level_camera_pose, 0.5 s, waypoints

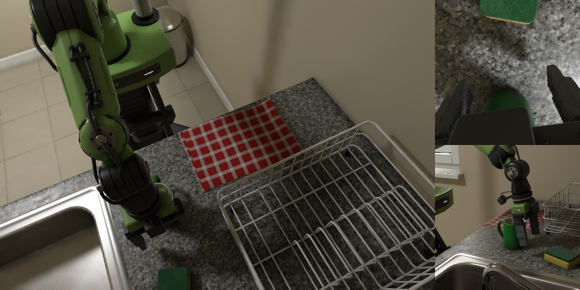R -151 631 140, 9 98 -19, -90 0 -43, 94. Camera 1598, -4 87 50, 100 5 0
R462658285509598481410500457094

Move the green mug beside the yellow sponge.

R463658289509598481410500457094
